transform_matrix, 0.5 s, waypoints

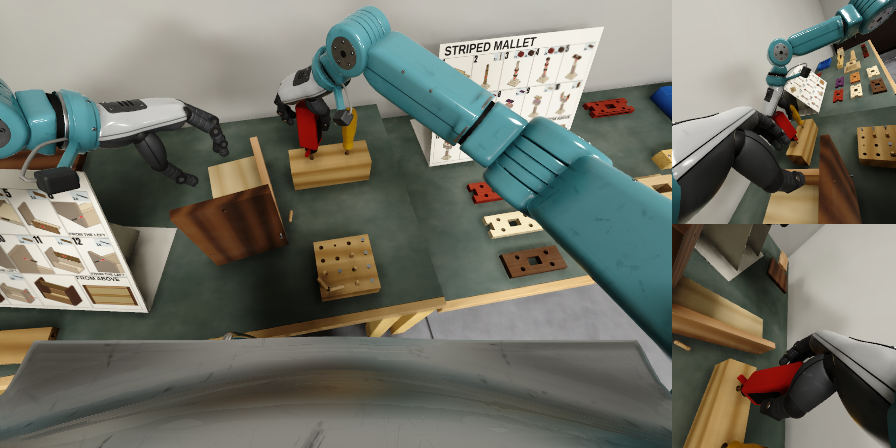R 574 58 984, 23 -8 -97, 31 95 0, 57, tips 15 11 125, 21 83 126, 4 83 125. L 400 197 1065, 3 -28 -96, -76 61 -21, 47, tips 15 -16 124, 21 -78 126, 4 -78 125. Base. Head 0 62. Camera 112 0 1409, 47 0 -88, 0 -100 0
right matrix: -0.924 0.307 0.227 0.574 0.297 0.952 -0.077 0.058 -0.240 -0.003 -0.971 0.984; gripper: 0.057; thumb: 0.015 0.011 0.125; index: 0.021 0.083 0.126; middle: 0.004 0.083 0.125
left matrix: -0.644 -0.765 0.031 0.400 -0.739 0.610 -0.284 0.197 0.198 -0.206 -0.958 1.065; gripper: 0.047; thumb: 0.015 -0.016 0.124; index: 0.021 -0.078 0.126; middle: 0.004 -0.078 0.125
base: 0.000 0.000 0.000
head: -0.001 1.081

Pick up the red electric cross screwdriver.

right matrix: -0.952 0.305 0.023 0.576 0.305 0.952 -0.009 0.057 -0.025 -0.001 -1.000 0.988; thumb: 0.015 0.010 0.125; middle: 0.004 0.082 0.125
